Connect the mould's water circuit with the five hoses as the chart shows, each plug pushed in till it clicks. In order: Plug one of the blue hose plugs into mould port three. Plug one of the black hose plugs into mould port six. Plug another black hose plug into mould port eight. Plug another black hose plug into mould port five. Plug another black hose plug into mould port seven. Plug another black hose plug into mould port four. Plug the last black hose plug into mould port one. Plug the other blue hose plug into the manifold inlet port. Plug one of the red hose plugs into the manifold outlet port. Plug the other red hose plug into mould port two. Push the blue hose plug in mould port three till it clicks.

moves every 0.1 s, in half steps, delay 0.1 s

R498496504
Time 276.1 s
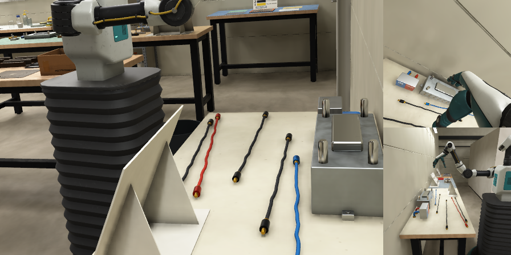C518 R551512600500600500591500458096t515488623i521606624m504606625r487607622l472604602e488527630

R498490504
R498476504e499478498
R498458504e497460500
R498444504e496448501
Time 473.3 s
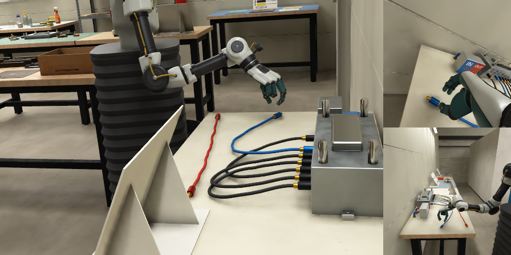C518 R564620678515599507574494432027t515526624i524568625m506568625r490541566l479539560e460593701

R500540502
R498530502
R498520502
R498514502500502500500
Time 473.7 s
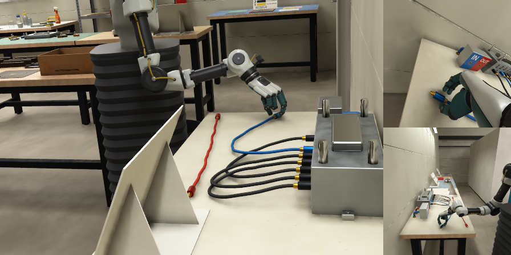C518 R564628678515599507573494432027t515526624i524568625m506568625r490541566l479539560e459593703

R500506502
hold
hold
Rt500504500i500495500m500495500
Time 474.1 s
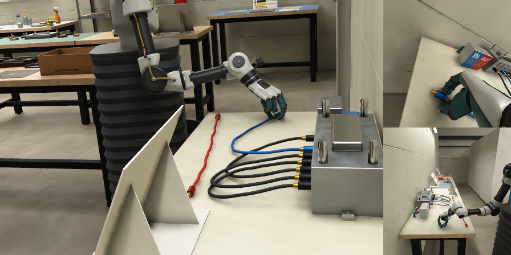C518 R564629678515599507573494432027t515526624i524568625m506568625r490541566l479539560e460593703

hold
R498500500i500495500m500494500
Rt500505500i500495500m500494500
Ri500495500m500494500
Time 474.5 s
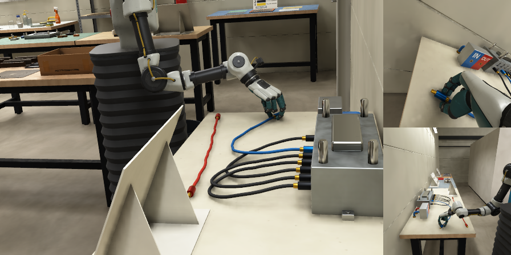C518 R564629678515599507573494432017t515529624i524562626m506561626r490541566l479539560e459593703

Rt500504500i500495500m500494500
Rt500499500i499500500m500494500
Rm500497500
Rt501511497i499494498m499496498r500500499l500500499
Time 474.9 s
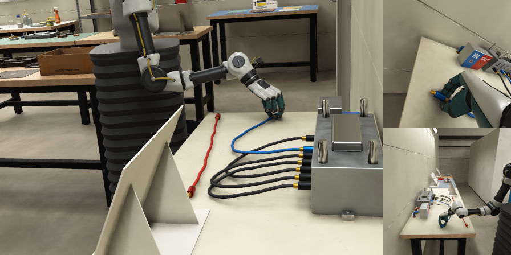C518 R564629678515599507573494432015t515528625i524560626m507556626r490541566l479539560e459593703

R498502502t502522494i499489497m499493496r500500497l501500497
Rt502528490i498486495m499490494
Rr500500497l501501497
Ri497486495m499488494r500500497l501500497
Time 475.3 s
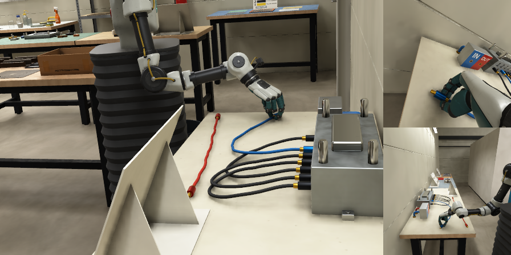C518 R564630678515599507573494432011t515531624i524559626m506556625r490541563l479539557e459593703

Rl500500498
Rr500500497l500500498
hold
Rr499500497l500501498
hold
R498498500
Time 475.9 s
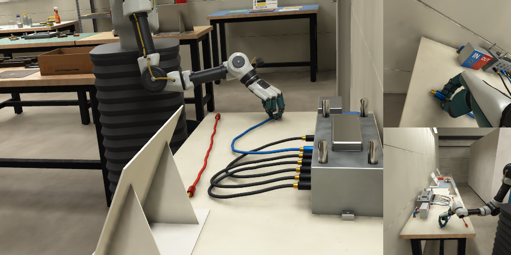C518 R564629678515599507573494432011t515531624i524559626m506556625r490540559l479540553e459593703

R495480497r500501498l500501499
R492462491500502500500
R488444482500516502500
R481444478503532503500
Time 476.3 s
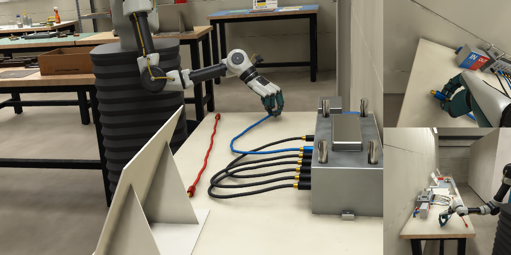C518 R563625677515599507572494431011t515531624i524559626m506556625r490541557l478541552e459593701

R479452478505540503500r500502499l500501499
R479464480505540503500
R484472483503534503500
R487478486503528503500
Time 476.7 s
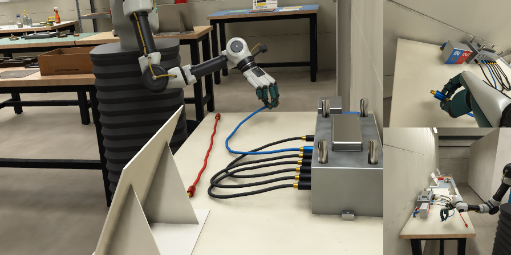C518 R559617672515599506551498414011t515531624i524559626m506556626r490543556l478542551e461592699

R490484490502522502500
R492486491502518502500
R495490497500510502500
hold
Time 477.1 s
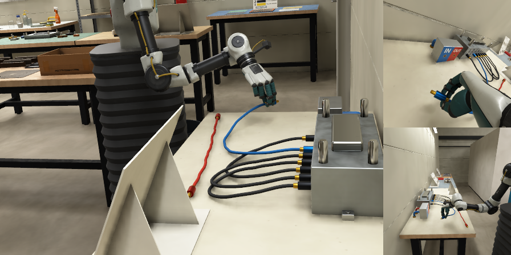C518 R557614669515599506538500408011t514531624i524559626m506556626r490543556l478542551e464591699

hold
hold
hold
B501493500
B502481499
